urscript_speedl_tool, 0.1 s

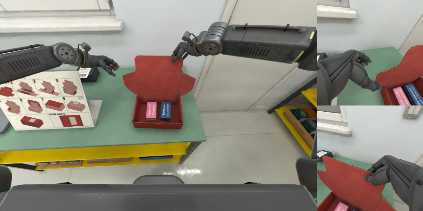R 63 312 473, -57 82 2, 0 -2 100, 0, tips 13 35 104, 17 45 106, 4 44 104, -11 43 102, -23 42 92. L -208 363 467, 70 71 -8, 5 -16 -99, 64, tips 13 -1 104, 18 -77 105, 4 -78 105, -11 -78 102, -23 -78 90. Base. Head 0 54. Camera 1363, 0 81 58, 100 0 0

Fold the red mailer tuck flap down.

speedl(in_tool([-0.003, -0.035, -0.001, -0.50, 0.00, -0.37]), a=5) # right
rq_move(255) # right
set_thumb([0.000, 0.000, 0.000]) # right
set_index([0.000, 0.000, 0.000]) # right
set_middle([0.000, 0.000, 0.000]) # right
set_ring([0.000, 0.000, 0.000]) # right
set_little([0.000, 0.000, 0.000]) # right
speedl(in_tool([0.000, 0.000, 0.000, 0.00, 0.00, 0.00]), a=5) # left
rq_move(55) # left
set_thumb([0.000, 0.000, 0.000]) # left
set_index([0.000, 0.000, 0.000]) # left
set_middle([0.000, 0.000, 0.000]) # left
set_ring([0.000, 0.000, 0.000]) # left
set_little([0.000, 0.000, 0.000]) # left
set_base([0.000, 0.000, 0.00])
set_head([0.00, 0.00])
